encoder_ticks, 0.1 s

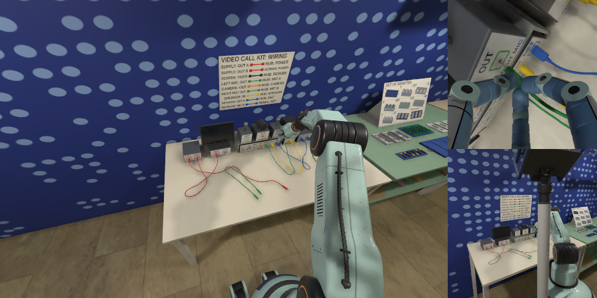R joints 32 54 57 -146 -39 -54, 678 -344 131, 53 1 -85, -85 -1 -53, 4, tips 0 -14 147, 7 3 143, -8 2 143. Torso joints 277. Base. Head -14 44. Camera 52 190 731, 70 -17 -69, -24 -97 0
2409,2662,2702,386,1609,1434,4,0,-14,147,7,3,143,-8,2,143,277,0,0,2048,1889,2548

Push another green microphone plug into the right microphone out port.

2405,2676,2673,373,1598,1452,0,0,-13,147,-1,1,138,0,1,139,277,0,0,2048,1889,2548
